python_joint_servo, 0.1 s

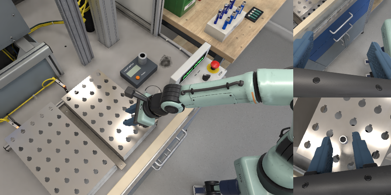R joints -28 20 -47 103 2 18 172, 507 -326 1009, 57 -11 -82, -19 -98 0, 36. L joints -7 -9 1 113 32 69 71, 289 60 1185, 5 -78 -63, -96 13 -23, 94. Torso joints 340. Camera 486 -64 1675, -6 -45 -89, -100 6 4
right.servo_j([-0.497, 0.357, -0.825, 1.804, 0.034, 0.314, 2.994])
right.gripper.move(0.036)
left.servo_j([-0.118, -0.155, 0.024, 1.970, 0.567, 1.198, 1.244])
left.gripper.move(0.094)
torso.move(0.340)

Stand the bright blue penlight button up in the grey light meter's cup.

right.servo_j([-0.414, 0.430, -0.773, 1.769, 0.167, 0.279, 2.879])
right.gripper.move(0.032)
left.servo_j([-0.118, -0.154, 0.024, 1.969, 0.567, 1.199, 1.245])
